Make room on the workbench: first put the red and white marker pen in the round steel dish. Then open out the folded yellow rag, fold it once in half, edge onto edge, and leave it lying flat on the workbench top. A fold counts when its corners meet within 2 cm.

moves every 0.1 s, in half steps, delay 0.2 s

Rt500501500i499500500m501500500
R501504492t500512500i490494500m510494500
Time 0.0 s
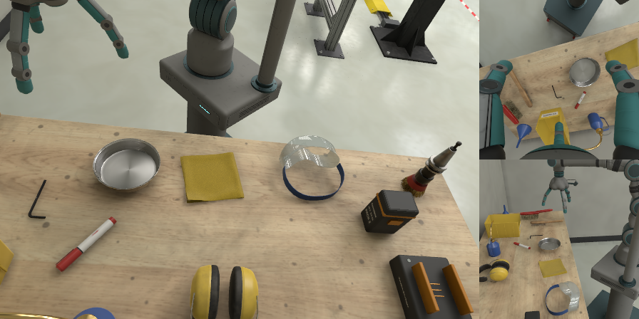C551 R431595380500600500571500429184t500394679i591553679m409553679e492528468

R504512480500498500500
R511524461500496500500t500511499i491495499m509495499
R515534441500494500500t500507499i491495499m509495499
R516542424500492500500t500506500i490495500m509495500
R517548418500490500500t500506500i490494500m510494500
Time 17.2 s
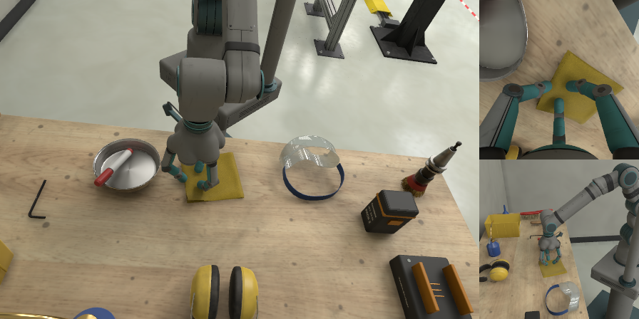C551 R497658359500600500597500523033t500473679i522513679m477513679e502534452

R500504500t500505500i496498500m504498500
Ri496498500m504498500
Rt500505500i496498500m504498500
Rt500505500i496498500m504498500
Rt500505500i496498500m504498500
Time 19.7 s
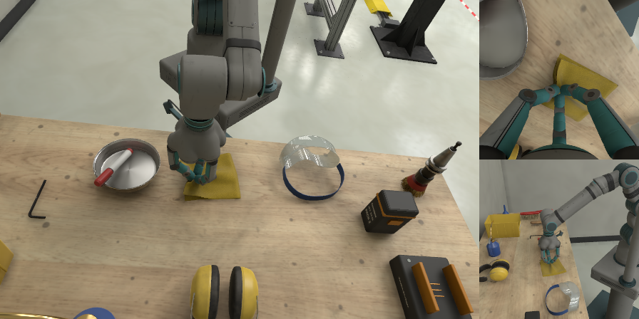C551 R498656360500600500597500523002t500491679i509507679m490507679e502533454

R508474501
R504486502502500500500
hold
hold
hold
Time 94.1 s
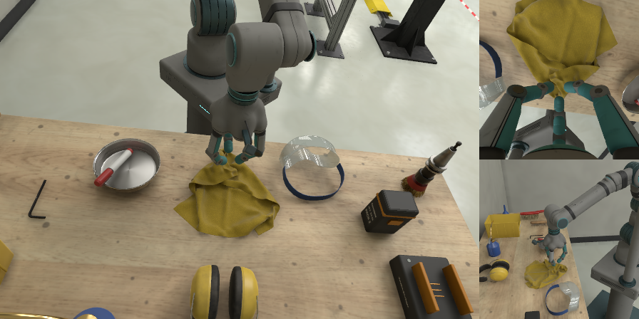C551 R517643366500600500405500533024t500478679i519511679m481511679e503532465

R501462488500494500500
R500464480500486500500
R500476480502478500500
R499490482502470500500
R499498482500466500500
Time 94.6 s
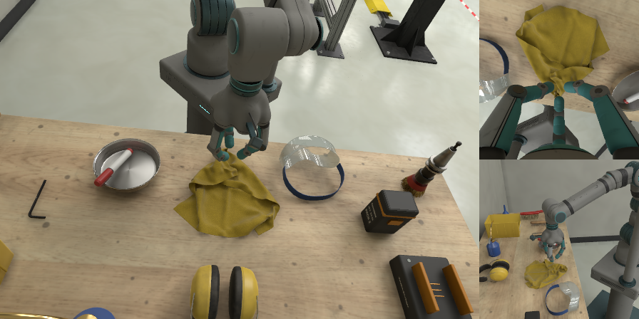C551 R517635362500600500402500520024t500478679i519511679m481511679e503532464

R500500480500466500500
R500502478500466500500
R500502476500466500500
R500504476500466500500
R500504474500466500500
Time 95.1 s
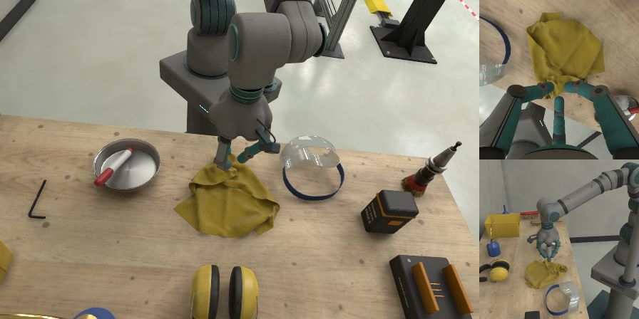C551 R517635357500600501400500491024t500478679i519511679m481511679e504533459

R500504474500466500500
R500504476498468500500
R500504476498470500500
R500504478500472500500
R501502484500478500500
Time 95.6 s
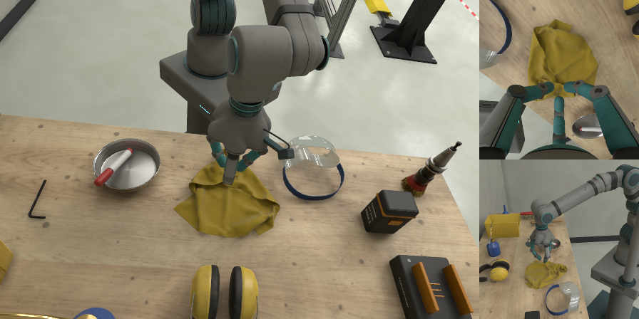C551 R517636350500600500409500458024t500478679i519511679m481511679e506535452

R499500490500486500500
R500500496
R500500498500498500500
hold
hold
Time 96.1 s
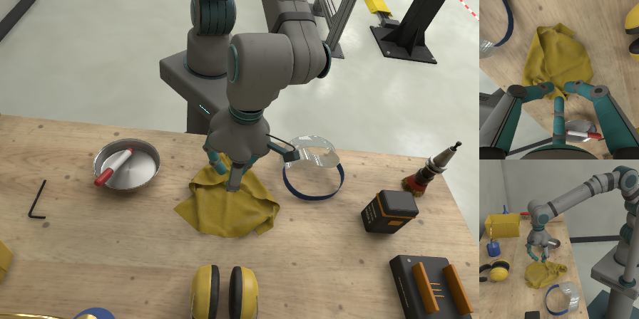C551 R517636348500600501414500449024t500478679i519511679m481511679e506536450

R500502504t500494500i505503500m495503500
R501508508t500482500i516509500m485509500
R501514512i515509500
R499518516
R500524520
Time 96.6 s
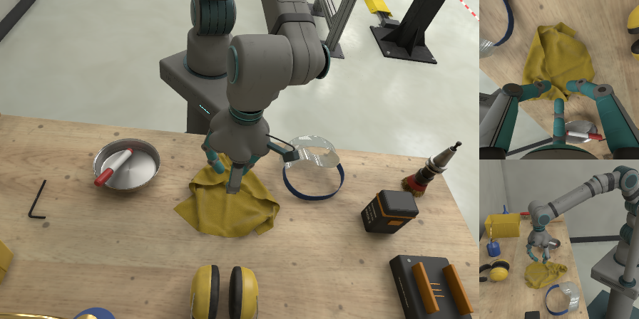C551 R517638349500600501414500450050t500464679i530517679m470517679e506536450

R500530522
R500534528
R500536530502500498500
R500538524
R499536518
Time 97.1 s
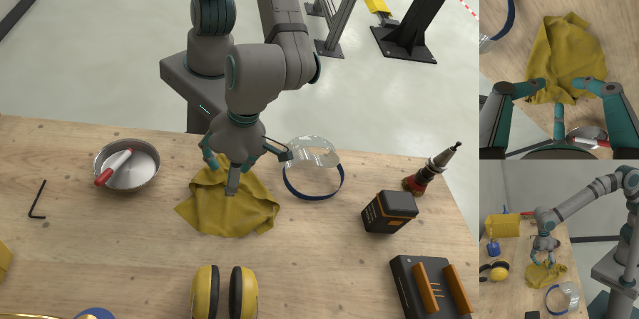C551 R517647356500600501414501450060t500460679i534520679m466520679e506535453

R499532514
R499526508
R500518502
R500514502
hold
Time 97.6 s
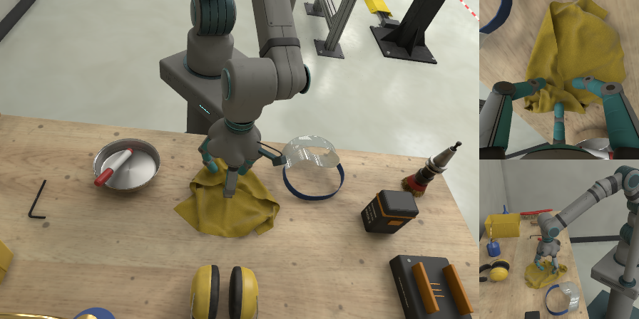C551 R517655359500600501414501450060t500460679i534520679m466520679e506536453

R500502500
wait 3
R500504500
R500508500
R498510500
R498508500
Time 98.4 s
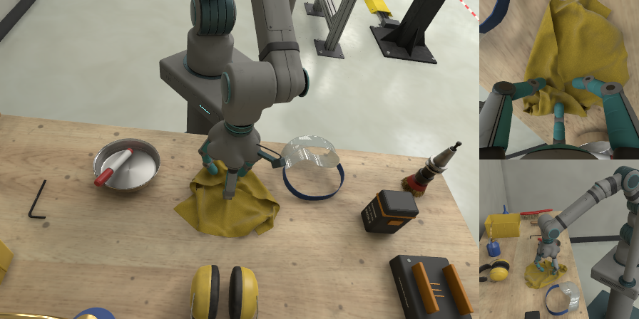C551 R517657359500600501414501450060t500460679i534520679m466520679e506537452

R500508500
R500510500500502502500
R500510500
R500500500500500500500
hold
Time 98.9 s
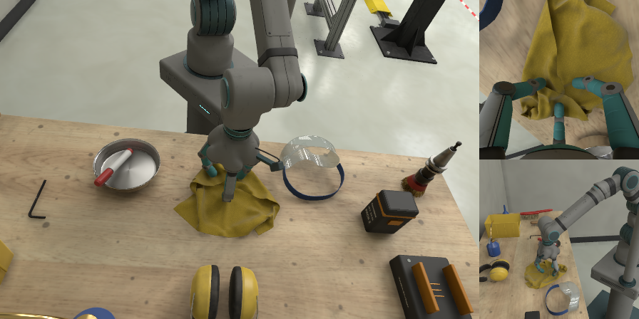C551 R517659359500600501413500450059t500460679i534519678m466520679e507537451

hold
hold
R500500502
hold
R500500500
R500500500t500497500i503502501m497501500
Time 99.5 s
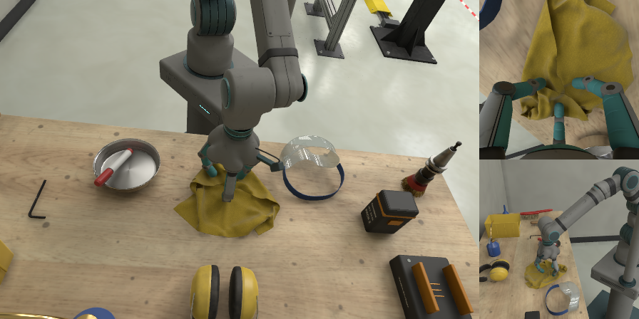C551 R517659359500600501413501450059t500460679i534520678m466520679e507537452

R500502504i504502501m496501500
R500502506t500495500i507504501m493503500
R498504506i507504501m494503500
R498504506t500495500i509505500m494503500
R501504508i509505501
R501504508t500495500i510506500m494504500
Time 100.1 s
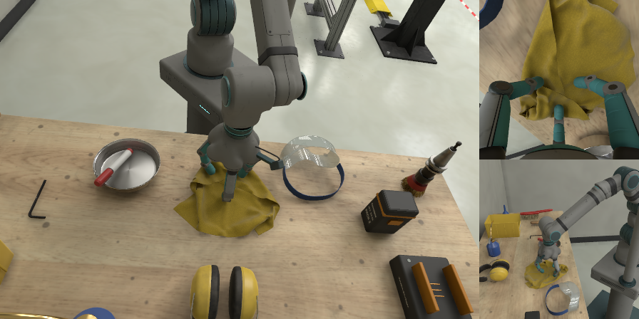C551 R517659360500600501413500450071t500455679i539522679m460523679e506537453

R498504506i509505501
R498504506t500495500i510505501m493504501
R501504508m494504501
R501504508t500495500i510505501m492504501
R499504508
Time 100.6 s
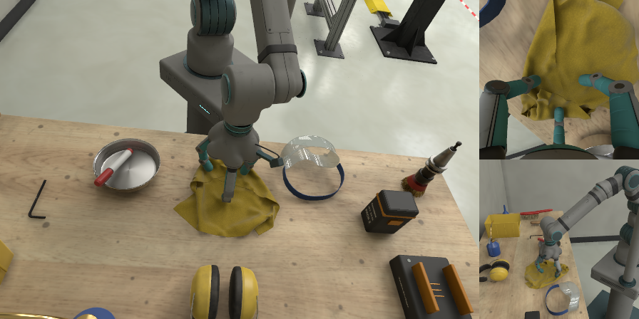C551 R517659362500600501413500450089t500448679i548528679m453528679e506536454

R498506506t500495500i509505500m492504500
R500504506m493503500
R501504508t500495500i509505500m492504500
R499506508t500496500i507504500m493503500
R499506508t500495500i508504501m493504500
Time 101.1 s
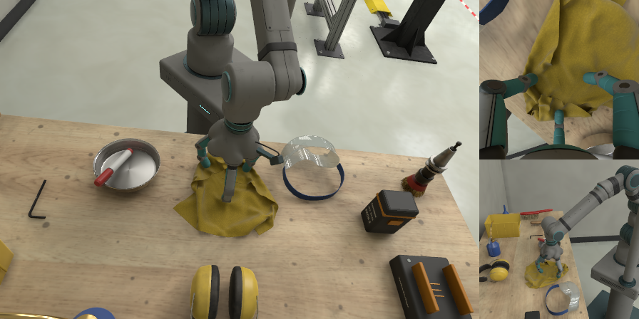C551 R517659363500600501413500450103t500442679i555532678m446532679e506536455

R501504508t500496500m494503500
R501506508t500495500i507504501m493503500
R499506508t500496500
R499506508t500495500i508504500m495502500
R501506508t500496500
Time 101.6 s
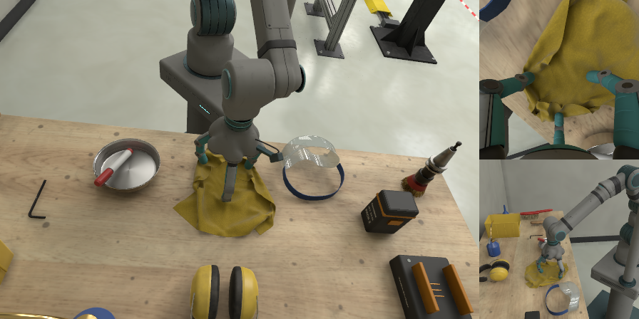C551 R517659365500600500413500450118t500435679i561535679m438536679e505535457

R501504508t500495500i507504500m495502500
R501506508t500496500
R501506508t500495500i507503500m495502500
R499506508t500496500
R499506508t500493500i507503500m495503500
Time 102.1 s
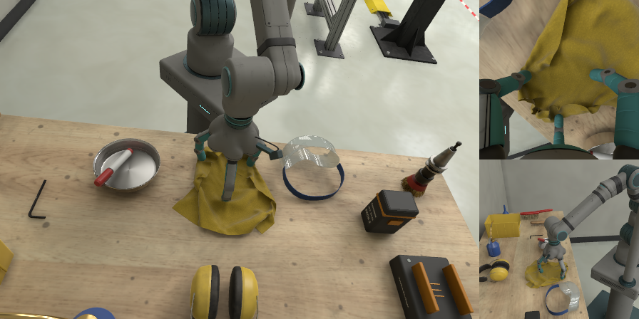C551 R517659367500600500413500450129t500429679i566538678m434538679e505535459

R501506508t500494500
R501504508t500492500i507504500m494504500
R501504508t500493500
R500506506t500492499i507504499m494503499
R498506506t500494499m495502499
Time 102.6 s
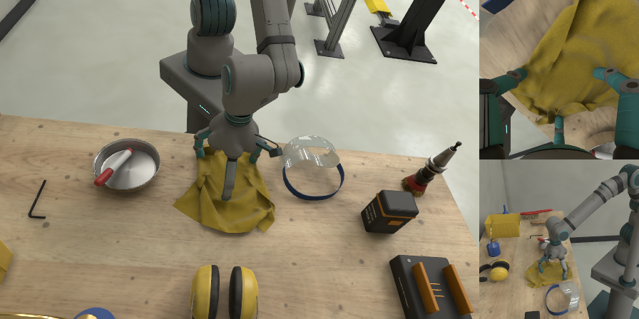C551 R517659368500600500413500450143t500420679i571541679m429541679e505535460

R499504508t500497500i508504499m493503499
R501504508t500500501i506503500
R501504508t500499501i507503500m492503500
R498504506m496501500
R498504506t500495500i505502500m496502500
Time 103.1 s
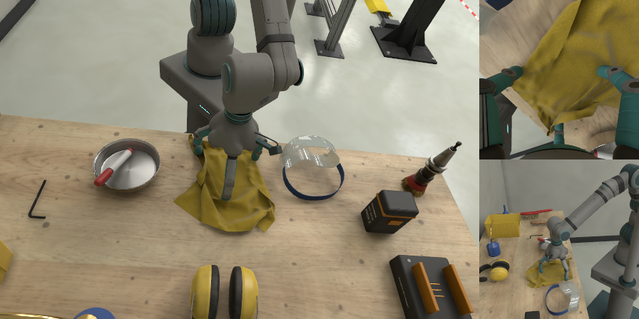C551 R517659370500600501413500450157t500415679i578545678m423545678e504534461

R501504508m497501500
R501506508t500493499i505503500m495502500
R499506508t500494499
R499506510t500492499i505503500m493503500
R499504508t500497500i504502500
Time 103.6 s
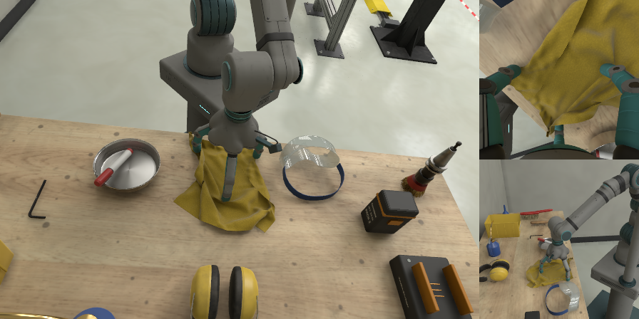C551 R517659371500600501413500450168t500407678i583548678m420547679e504534462

R499504508t500497501i505503500m491503499
R499504508t500500501
R501504508t500497500i505502499m494502499
R501504508t500498500i503501500
R499504508t500495500i504502500m495502500
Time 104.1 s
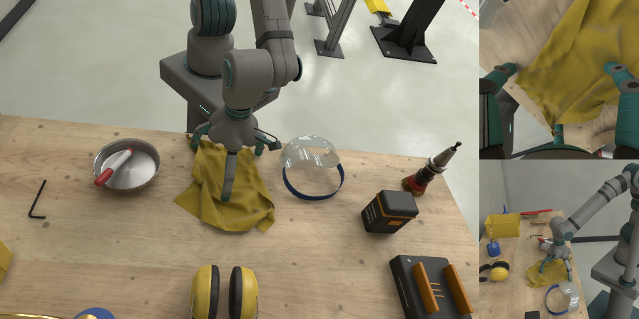C551 R517659373500600500413500450182t500402679i589551678m411551678e504534464

R499504508t500497500
Rm499501500
R500506504i499500500m501500500
Rt500503501i497498502m503499502
Rt500507502i491495504m509495504
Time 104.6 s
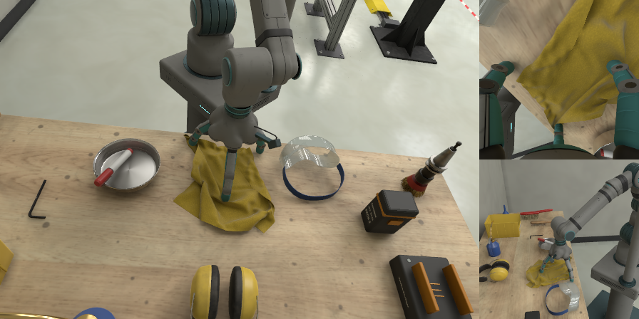C551 R517659374500600500413500450184t500398679i593553678m407553678e503534465

Rt500510503i486492506m514492506
Rt500512503i482489506m518490506
Rt500510502i483490505m516491505
Ri487492504
Rt500501500i494497502m506497502
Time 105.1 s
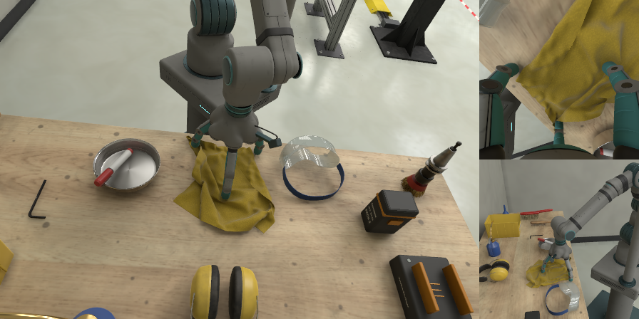C551 R517658374499600500413499450166t500410682i581547682m418547682e503533465

R500514504504500498500t500494498i503502498m497502498
hold
Rt500496498
R500498500500500500500t500492499i508504497m493504497
R498490500504500498500t500493499i508504497m493504497
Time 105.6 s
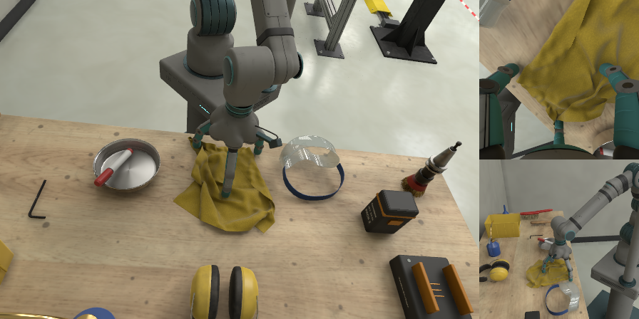C551 R517659374499600500413499450172t500405680i583548681m416549681e503534465

R498480502
R498456500i501501499m498501499
R495430492t500505500i495497501m505497501
R486416481t500514500i488493501m512493501
R480414472t500512500i488493501
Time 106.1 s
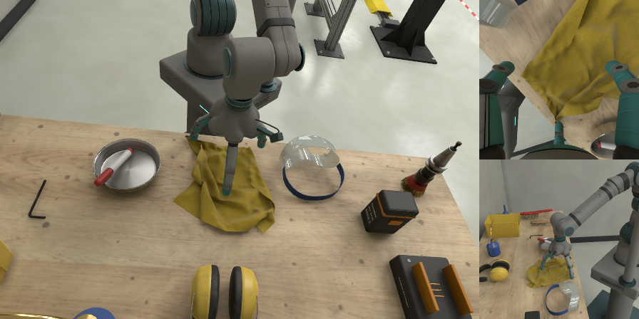C551 R516649374500600501413501450184t500399679i589551678m411552678e502532469

R475420464t500508500i490494500m510494500
R473430460t500504500i491495500m509495500
R479448468500498500500t500503500i490495500m509494500
R486466479t500505500i490494500m509494500
R493484491t500507500i490494500m509494500
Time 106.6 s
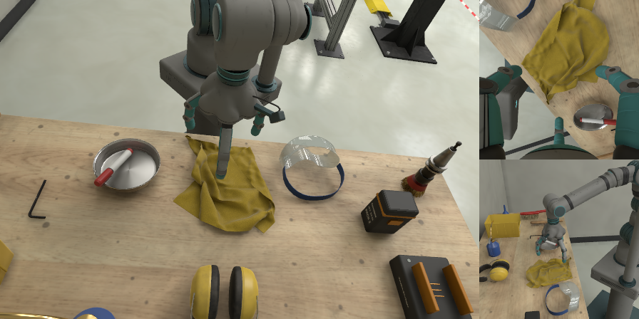C551 R510629365501600501414501450149t500413679i572542679m428542679e501531467

Rt500508500i490494500m510495500
Rt500508500i490494500m510495500
R500500500t500508500i496498500m504498500
Rt500508500i496498500m504498500
Rt500509500m503498500
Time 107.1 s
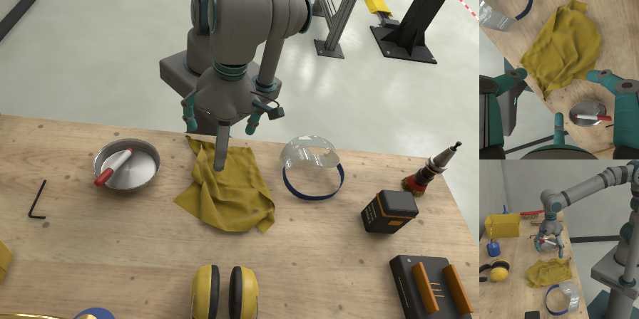C551 R509627364501600501414501449120t500426679i558534679m441534679e501531466

Rt500497500i499499500m501499500
Rt500504500i490494499m510494499
Rt500513498i480488496m520488496
Rt500504500i501500500m500500499
Rt500508500i500500501m501500501
